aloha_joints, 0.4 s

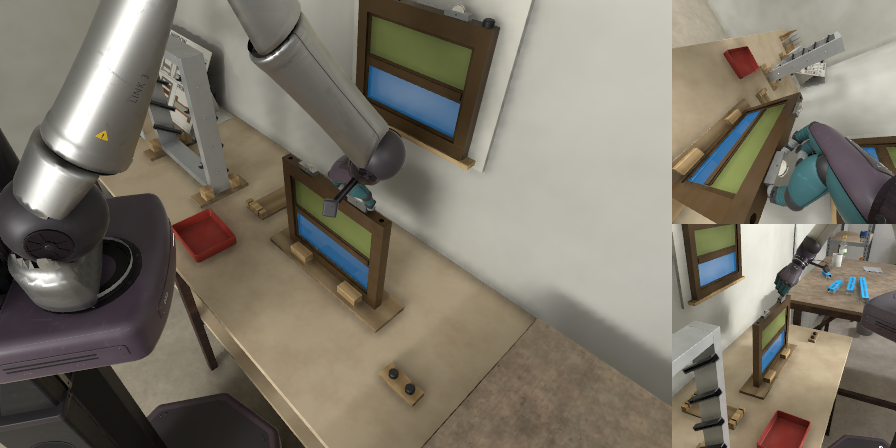R joints -7 39 1 104 -119 -50 11, 494 197 294, 38 22 -90, -52 86 -1, 31, tips 14 14 124, 16 74 126, 7 45 62, -10 43 56, -22 42 51. Torso joints 820. Camera 316 -446 845, 15 72 -68, 98 -20 0
[-0.130, 0.674, 0.014, 1.823, -2.068, -0.881, 0.194, 0.32, 0.014, 0.014, 0.124, 0.016, 0.074, 0.126, 0.007, 0.045, 0.062, -0.010, 0.043, 0.056, -0.022, 0.042, 0.051, 0.820]

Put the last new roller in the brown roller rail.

[-0.129, 0.676, 0.014, 1.824, -2.069, -0.882, 0.192, 0.34, 0.015, 0.011, 0.125, 0.016, 0.076, 0.125, 0.007, 0.045, 0.062, -0.010, 0.043, 0.056, -0.022, 0.042, 0.051, 0.820]
